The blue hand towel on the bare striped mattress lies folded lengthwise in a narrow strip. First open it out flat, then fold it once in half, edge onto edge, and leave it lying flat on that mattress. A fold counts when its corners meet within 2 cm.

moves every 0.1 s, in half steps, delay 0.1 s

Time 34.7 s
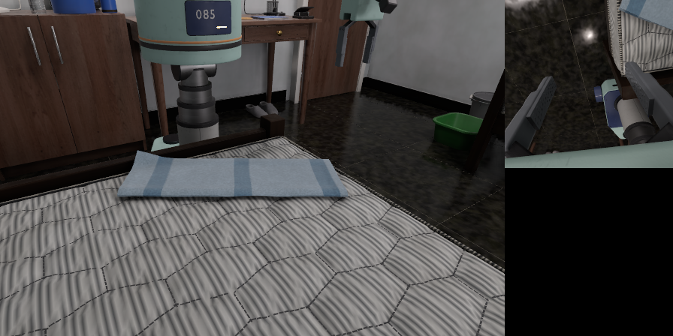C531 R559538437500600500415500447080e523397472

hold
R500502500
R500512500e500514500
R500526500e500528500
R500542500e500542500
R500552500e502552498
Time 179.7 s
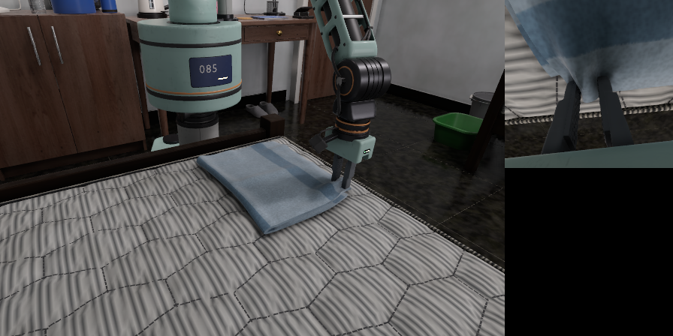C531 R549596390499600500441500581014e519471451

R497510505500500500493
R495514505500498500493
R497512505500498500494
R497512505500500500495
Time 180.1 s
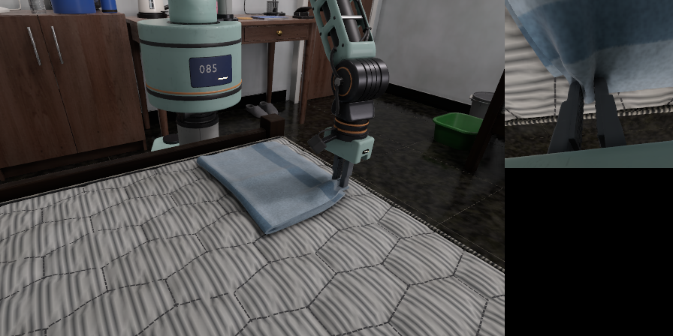C531 R549596390500600499441501581010e519470452

R497512505502500500495
hold
hold
hold
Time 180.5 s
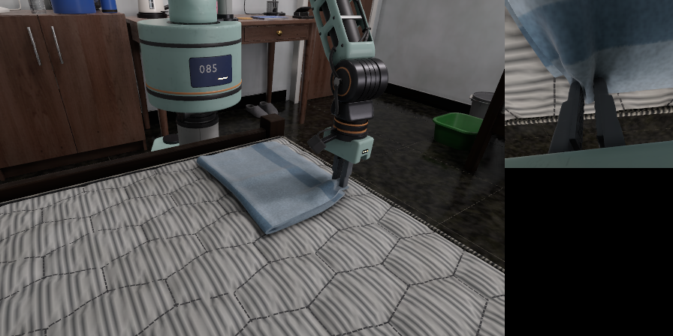C531 R549596390500600499441501581010e518470451

R497510503
R497504503
R497496505
R497484505
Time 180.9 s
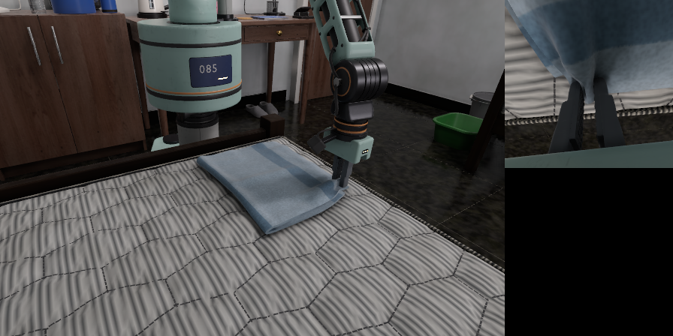C531 R549596390500600499441501581010e518470451

R497480503
R500482500
hold
R500498500
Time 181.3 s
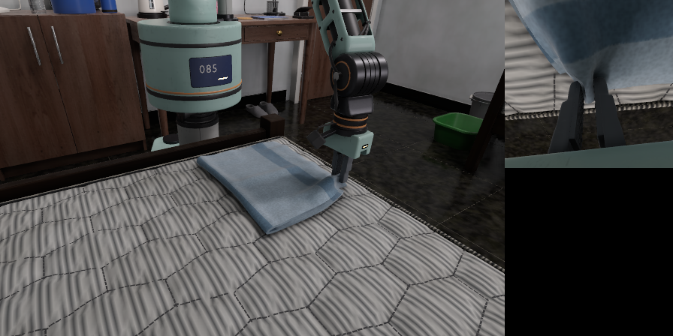C531 R549593391500600500441500581010e518467452

hold
hold
R500502500
R500506500500500500510
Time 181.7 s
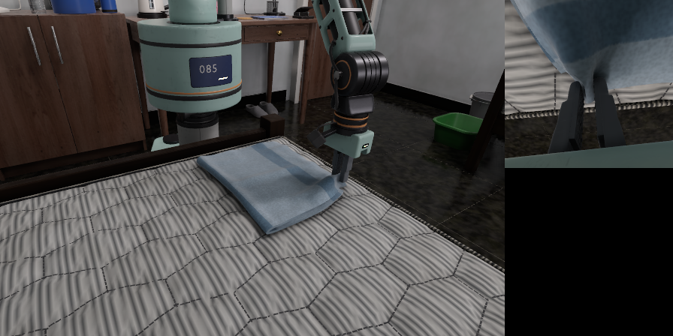C531 R549593391500600500441500581010e518467452

R500510500
R500508502
hold
R503498503
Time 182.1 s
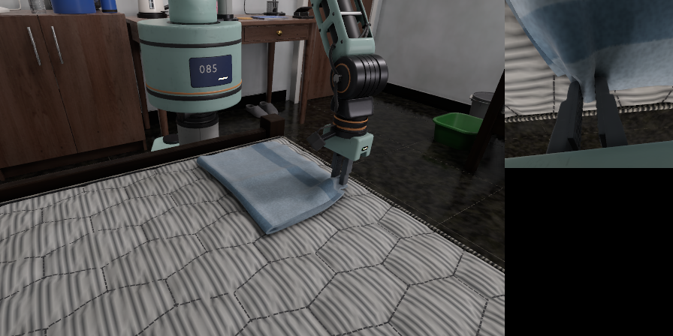C531 R549595391500600500441500581020e518469452

R505498505
R510500506
R510504506
R507506505500500500490
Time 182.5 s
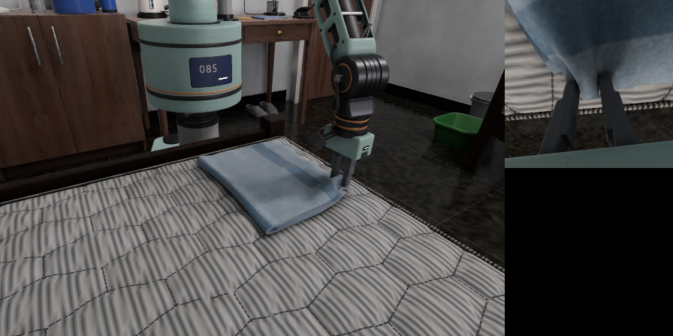C531 R550595392500600500441500581020e519469452

R503508503500500500490
R502508502500500500490
R500510502
R500512502
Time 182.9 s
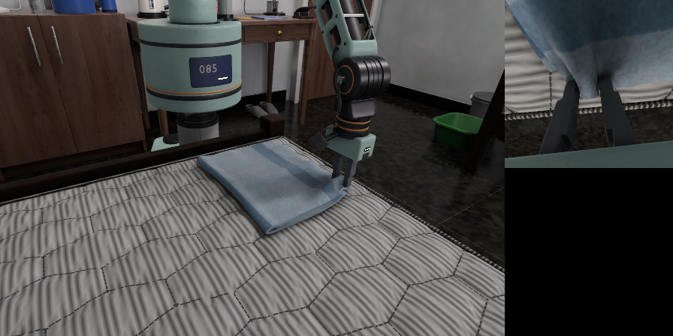C531 R550596392500600500441500581017e519470452

R500510502500500500493
R500510502500500500493
R500508502500500500494
R500508502500500500494
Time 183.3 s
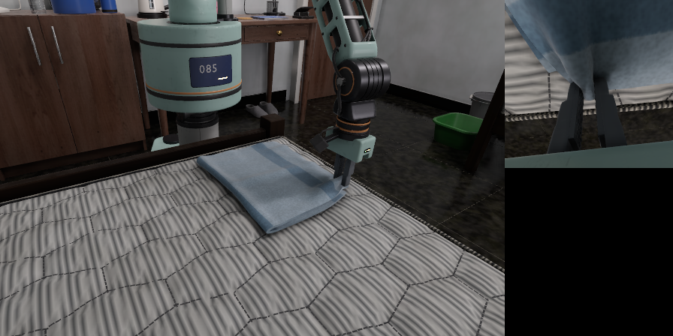C531 R550596392500600500441500581011e519470452

R500504500500500500495
R500498500
R500486500
R498476500
